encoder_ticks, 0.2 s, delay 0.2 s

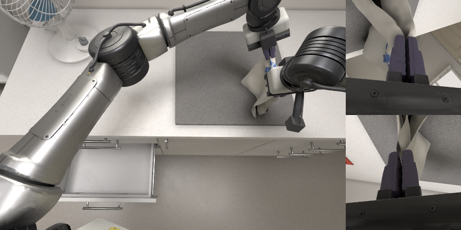R joints 109 40 -105 115 -97 86 -126, 510 -177 1079, 30 -16 -94, -32 91 -25, 4. L joints 85 0 -73 57 95 -72 -110, 628 -136 1079, 3 -57 -82, 27 -79 55, 2. Torso joints 333. Base. Camera 213 18 1457, 34 12 -93, 32 -95 0
3285,2499,856,3359,939,3022,617,4,3010,2051,1220,2698,3124,1228,794,2,333,0,0,2048

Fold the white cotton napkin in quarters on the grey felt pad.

3269,2385,864,3372,936,3049,739,2,2977,2183,1226,2882,3114,1208,852,5,334,0,0,2048
